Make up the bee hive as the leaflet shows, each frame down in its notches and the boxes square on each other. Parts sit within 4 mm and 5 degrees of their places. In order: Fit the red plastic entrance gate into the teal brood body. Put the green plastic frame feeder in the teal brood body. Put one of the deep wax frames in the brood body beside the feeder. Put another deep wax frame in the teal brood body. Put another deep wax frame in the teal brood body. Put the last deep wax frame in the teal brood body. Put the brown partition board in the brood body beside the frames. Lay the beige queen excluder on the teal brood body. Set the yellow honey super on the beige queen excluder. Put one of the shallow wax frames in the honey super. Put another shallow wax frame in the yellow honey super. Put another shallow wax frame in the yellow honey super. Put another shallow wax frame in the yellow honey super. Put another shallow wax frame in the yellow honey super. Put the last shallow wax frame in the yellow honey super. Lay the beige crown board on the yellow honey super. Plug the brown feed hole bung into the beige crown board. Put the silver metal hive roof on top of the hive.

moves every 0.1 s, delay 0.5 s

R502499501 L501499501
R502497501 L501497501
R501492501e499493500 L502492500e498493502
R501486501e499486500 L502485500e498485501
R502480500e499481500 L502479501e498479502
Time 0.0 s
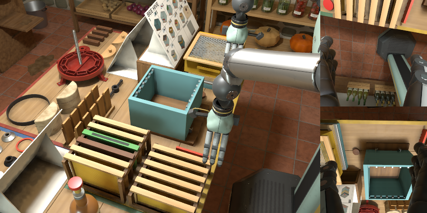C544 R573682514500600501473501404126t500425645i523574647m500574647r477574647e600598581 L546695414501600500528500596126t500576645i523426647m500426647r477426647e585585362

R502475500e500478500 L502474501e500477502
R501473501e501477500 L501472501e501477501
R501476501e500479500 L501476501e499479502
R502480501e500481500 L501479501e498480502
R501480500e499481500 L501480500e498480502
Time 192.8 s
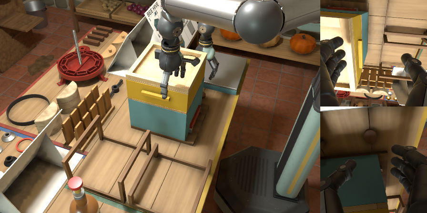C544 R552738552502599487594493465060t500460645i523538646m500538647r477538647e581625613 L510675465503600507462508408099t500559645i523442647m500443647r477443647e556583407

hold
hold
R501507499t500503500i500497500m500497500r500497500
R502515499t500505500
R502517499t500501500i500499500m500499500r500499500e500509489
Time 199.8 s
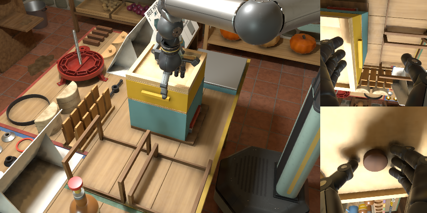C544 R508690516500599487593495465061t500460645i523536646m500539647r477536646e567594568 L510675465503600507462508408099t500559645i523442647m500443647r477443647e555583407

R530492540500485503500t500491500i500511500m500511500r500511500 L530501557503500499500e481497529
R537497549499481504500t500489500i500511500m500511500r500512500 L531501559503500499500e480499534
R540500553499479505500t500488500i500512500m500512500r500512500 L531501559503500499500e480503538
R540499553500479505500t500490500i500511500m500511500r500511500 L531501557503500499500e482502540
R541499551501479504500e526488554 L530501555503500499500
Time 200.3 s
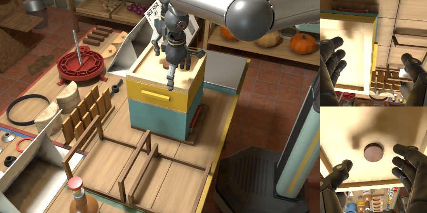C544 R511678520500599487595496470074t500452645i523544647m500544647r477544647e567585580 L519675482504600509462510408099t500559645i523442647m500443647r477443647e549582415

R541500552500478504500e531488553 L531501556503500499500
R539501551500479504500 L531501557503500499500
R539510551500480504500 L531502557503500499500
R538519550500480504500 L530501557503500499500
R535530546500482504500 L530502557503499499500
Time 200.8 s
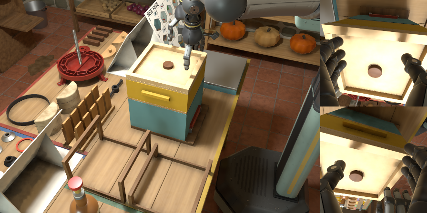C544 R532678551496599486599506511107t500437645i523562647m500562647r477562647e578578616 L537676517506599514462515409099t500559645i523442647m500443647r477443647e539582437

R531537542500484504500 L529505555503500499500e501509554
R529540539500484503500e532529529 L526515547503500499500e503513546
R529542538501484503500e536537528 L522528538503500499500e505521540
R530544538501484504500e539537525 L516544527
R528542537501485504500 L509554516
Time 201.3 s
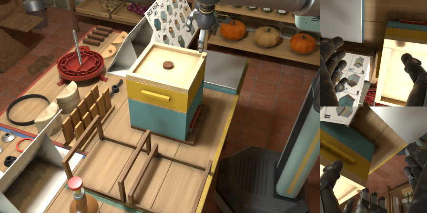C544 R551684576493599484589513544110t500436645i523563647m500563647r477563647e599579642 L552677546508598518463520409099t500559645i523442647m500443647r477443647e534586466

R529542538501485504500e541531516 L506562508
R529542538500484504500e544532514 L504564505
R530542539500484504500 L504563505502500500500
R528541538501485504500e529518505 L504562505
R528542536501485504500 L503563504
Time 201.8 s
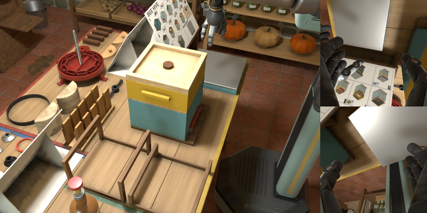C544 R567707599492598482570518569110t500435645i523563647m500563647r477563647e619596657 L564693568510597521464523410099t500559645i523442647m500443647r477442647e537599487

R524539532500487504500 L503556504e518535515
R515532521500491503500 L502543502e515525512
R507523508 L500528499
R502512501501499500500 L500513497
R501503499
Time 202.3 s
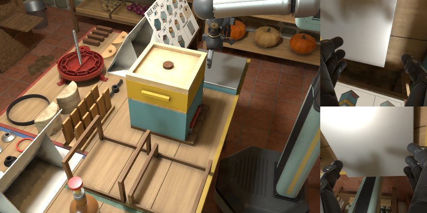C544 R582731620492598480546521586110t500435645i523563647m500563647r477563647e638609661 L566728573510597523464525410099t500559645i523442647m500443647r477442647e544622495

L501499498
hold
hold
hold
R500499498 L500500498
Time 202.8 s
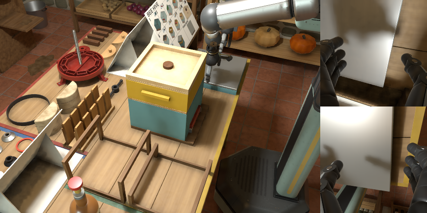C544 R588745628492597479535523591110t500435645i523563647m500563647r477563647e638613660 L567745575510597523464525410099t500559645i523442647m500443647r477442647e548630498

R499499497 L499500497
hold
hold
hold
R501506498 L501505500
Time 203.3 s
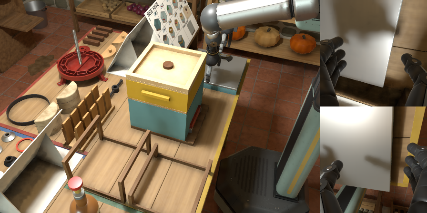C544 R588745629491597479535523591110t500435645i523563647m500563647r477563647e638613660 L567745575510597523464525410099t500559645i523442647m500443647r477442647e548630498

R500513497 L502513501
R499519495 L503520503
R498521493501500500500 L502522506
R498517492 L503517507
R498510491 L504510507
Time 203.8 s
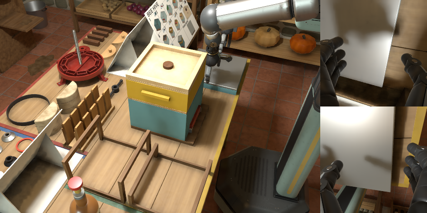C544 R588745628491597479535523591110t500435645i523563647m500563647r477563647e637614660 L566746574510597523464525410099t500559645i523442647m500443647r477442647e549631498

R497504489 L506504509500499501500e512509509
R497500489 L506501510e512508509
R497499489 L506499512500500500500e512506511
R497499489r500499500 L507499514t500498500e512506511
R497499491i500497500m500497500 L506499511t500493501e509505508
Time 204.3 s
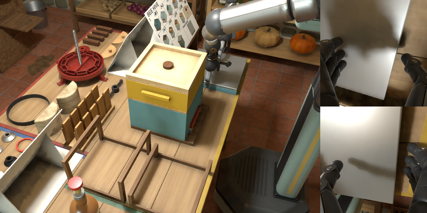C544 R587755625492598479535522591110t500435645i523563647m500563647r477563647e631621657 L567756578510597523464525410099t500559645i523442647m500443647r477442647e555638503

Ri500494501m500494501r500494501 Lt500488502
Ri500492502m500492501r500492502 Lt500483504
Ri500491502m500491502r500491502 Lt500481504
R498497494i500490502m500490502r500490502 L504497504t500479504
R498491493m500489502r500489502 L504491504t500476504
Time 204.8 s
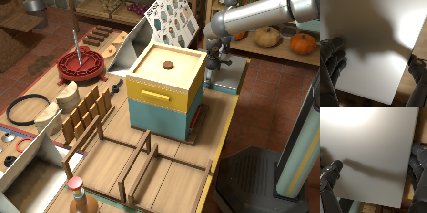C544 R585756621492598481535521591115t500436645i523568645m500568646r477568645e629622656 L569757583509597522464523410111t500571642i523442647m500443647r477442647e560641507

R498483492i500489503m500489502r500488502 L503483504t500475504
R495471488i500488503m500488502r500488502 L503470502t500474504
R493461484i500488503m500487503r500487503 L503459498t500473503
R492451481i500487503 L501450496t500472503
R492445479i500486503m500486503r500486503 L501444495t500471503e477470487
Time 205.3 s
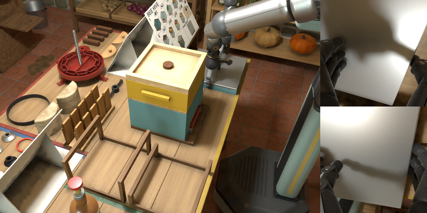C544 R586755621492598481536521591114t500435645i523567645m500567645r477567645e629621656 L569755582508597521464523410109t500569643i523442647m500443647r477442647e560641506

R492443479i500485503m500485503r500485503e507474506 L501441496t500470502e479467488
R491443479m500484503r500484503 L501442496t500469502e482468489
R491443479i500484503r500483503 L501442497t500468501e485469489
R491443478i500483503m500483503 L502441497t500467501e487469490
R492443478m500482503r500482503 L502441496t500466501e489470490
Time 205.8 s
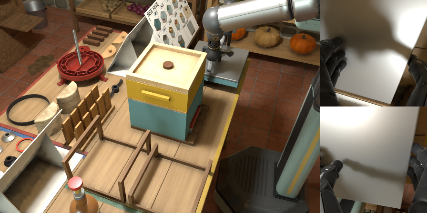C544 R584732617492598482536520591114t500435645i523567646m500567646r477567645e636611661 L567733577508597521464523410106t500567644i523442647m500443647r477442647e548630498

R492443478i500482503r500481503 L502441496t500465501e490469489
R492443478i500481503m500481503r500480503 L502441497t500464500e492468491
R492443477i500480503m500480503 L502442497t500463500e493467489
R490446474m500479503r500479503 L500445494t500462500
R487450469i500479503r500478503 L497447489t500462500
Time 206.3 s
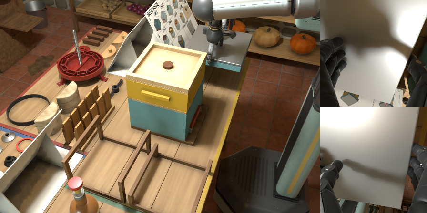C544 R581706612492598482536520591114t500435645i523567646m500567646r477567646e641599663 L565707571508597521464522409105t500566644i523442647m500443647r477442647e539613489

R481462460i500478503m500478503r500477503e465479492 L491459479t500461500e495471470
R475475450497498501500m500477503e451481486 L485474468t500460500e496473459
R470486442i500477503m500477503r500476503 L480485461t500460499e497483451
R468493438i500477503m500477503 L478493457e501495450
R468495437i500477503m500476503r500476503 L478495457t500460499e504499449
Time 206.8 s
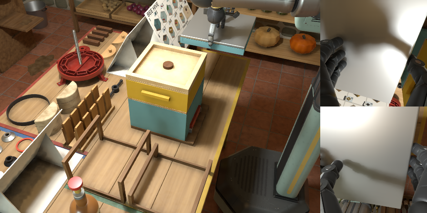C544 R578678604492598482537520591114t500435645i523566646m500567646r477567646e638590662 L561679563508598520464522409105t500565644i523442647m500443647r477442647e535596479

R469496438i500477503r500476503 L478495458t500460499e507500448
R470495438i500477503m500476503r500476504 L479495458e511499451
R470495437r500476504 L479495458t500460498
R469495436497500502500i500477502r500476503 L478496458
R468495437m500477502 L477496458
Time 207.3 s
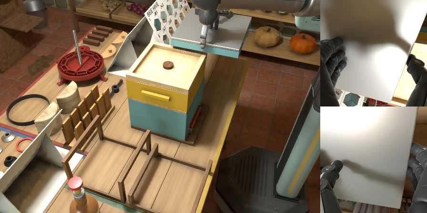C544 R564673579493598482536519591112t500435645i523565646m500565646r477565646e609583651 L547673537509598520464522409104t500564644i523442647m500443647r477442647e534588451

R467495438r500476502 L476496459
R464495440m500477502r500476502 L473496463e515498474
R460495453 L469497476t500461499e507497488
R457496468r500476502 L465497491t500461499e498497503
R455497484 L463497507
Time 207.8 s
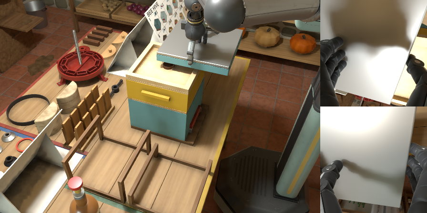C544 R549673551493598483536519591110t500435645i523563647m500563647r477564647e585583628 L533673509509597521465522409103t500564644i523442647m500443647r477442647e543588424

R455496495 L463497518t500461499
R463496497i500480502 L471497521
R474496494 L481497518t500462500
R487494490 L493496514
R496493487i500481502m500479502
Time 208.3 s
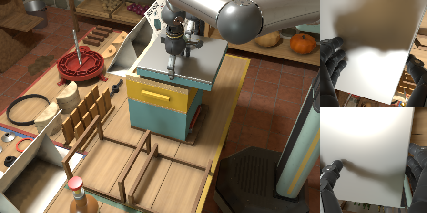C544 R528674534493598483536518591109t500435645i523562647m500562647r477563647e573584608 L512674493509597521465523409104t500564644i523442647m500443647r477442647e547588418

Lt500463500
Ri500482502r500477501
hold
Rm500480503
Ri500483503r500478502 Lt500464501
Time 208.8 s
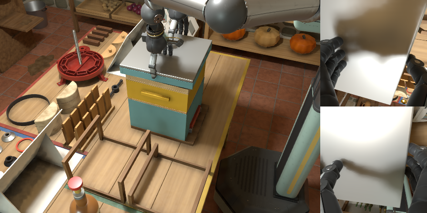C544 R517674537493598482536519591109t500436645i523561647m500562647r477562647e572584603 L500674495509597521465523409104t500564644i523442647m500443647r477442647e542587426

hold
Rm500481502
Ri500484502
hold
Rr500479502
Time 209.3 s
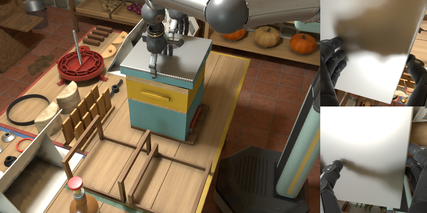C544 R517674537493598482536519591109t500436645i523561647m500562647r477562646e572584603 L500674496509597521465522409104t500564644i523442647m500443647r477442647e542587426

Ri500485501
R499500490497500503500m500482502 L505501513503502501500
R500506490498501504500 L505507513504503503500
R500512489499501504500 L505513513
R500515489i500486502 L505515512503502501500
R499513489m500483502r500479503 L505514511
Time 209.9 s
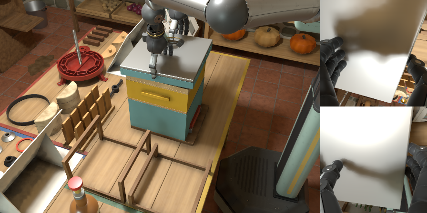C544 R517674537493598482536519591109t500436645i523561647m500562647r477562646e572584603 L501674496509597521465523409105t500566644i523442647m500443647r477442647e542587426

R498509489 L505510512
R498505489i500487502 L506506512
R499503490r500479503 L506504512
R501500494i500487501m500483501e500500501 L503501505
R504499501 L499499496
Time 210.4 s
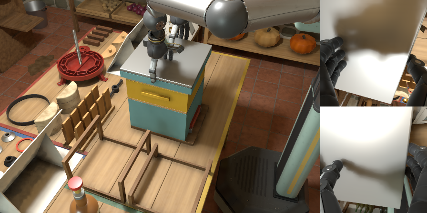C544 R517682537490598484537519591109t500436645i523561647m500562647r477562646e571588603 L500682496506597522462523410105t500565644i523442647m500443647r477442647e542592425

R507499508r500480502 L495499485e503499494
R508499515497500501500i500492501m500488501r500484501 L492499478e504498492
R507499512i500497501m500494501r500490501 L495498483t500483499e503498496
R504499506i500508499m500506500r500498500 L500498493t500502500
Ri500511499m500513499r500514499 Lt500522501
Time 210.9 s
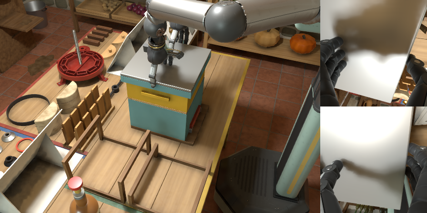C544 R517685538489598484537519591107t500436645i523560647m500560647r477560647e571589604 L500686495506597522462523410099t500559645i523442647m500443647r477442647e543593424

Ri500510499m500513499r500517498 Lt500526500
Ri500506499m500509499r500515498 Lt500521499
Lt500512498
R503499502
R503499503 L502498502
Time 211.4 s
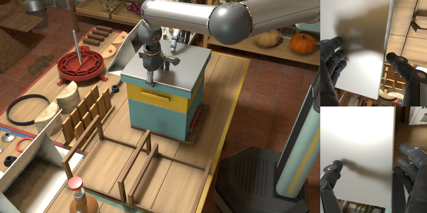C544 R520685542488598481536522591099t500435645i523555648m500551648r477545649e574589610 L497686487507597524461525411074t500535646i523442647m500443647r477442647e544592421

L502498502
R502499502 L502498502
hold
hold
R503490502 L502490499
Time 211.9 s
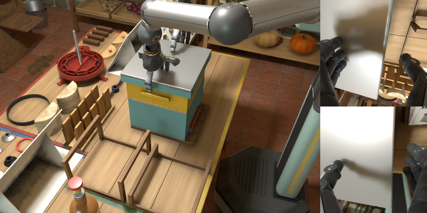C544 R520685542488598481536522591109t500436645i523563647m500562647r477562647e574589611 L497686487507597524462525411098t500558645i523442647m500443647r477442647e544592421

R506481503 L503481496
R516474504 L509474489
R526473504 L517473481
R534478505 L524478475
R538483504 L527484473
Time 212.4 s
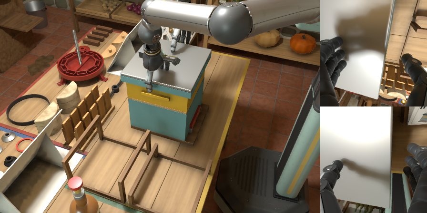C544 R520685543488598481536522591109t500436645i523563647m500562647r477563647e574588612 L497685487507597524462525411099t500559645i523442647m500443647r477442647e545592421

R533489503 L522489477
R522493502 L515492485
R512497503 L508496493
hold
hold
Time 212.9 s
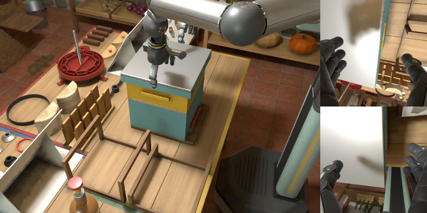C544 R532672545488597481536522591109t500436645i523563647m500562647r477563647e580581621 L504673478506597524462525411099t500559645i523442647m500443647r477442647e554588408

hold
hold
hold
R503499499 L503498500
hold
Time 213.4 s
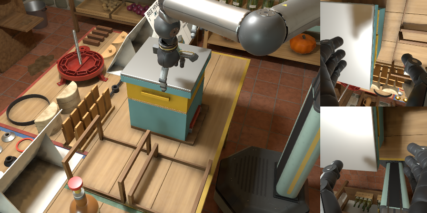C544 R540670546488597481537522590109t500436645i523563647m500562647r477563647e582580624 L509670472507597524462525411099t500559645i523442647m500443647r477442647e557588404

R502499500 L502499500
hold
hold
hold
hold
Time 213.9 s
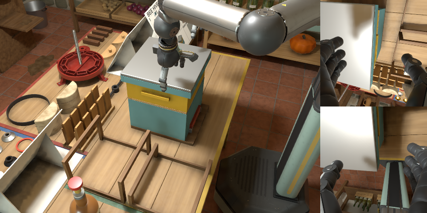C544 R540670546488598481536522591109t500436645i523563647m500562647r477563647e582580623 L510670472507597524462525411099t500559645i523442647m500443647r477442647e558588404

hold
hold
hold
hold
hold
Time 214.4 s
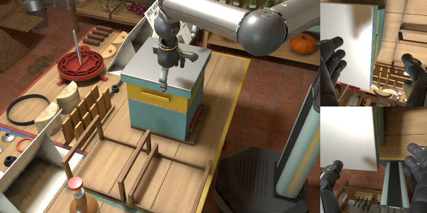C544 R540670545488598481536522591109t500436645i523563647m500562647r477563647e582580623 L510670471507597524462525411099t500559645i523442647m500443647r477442647e558588404

hold
hold
hold
hold
hold
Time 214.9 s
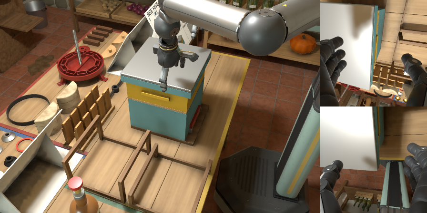C544 R540670545488598481536522591109t500436645i523563647m500562647r477563647e582580623 L510670471507597524462525411099t500559645i523442647m500443647r477442647e558588404

done
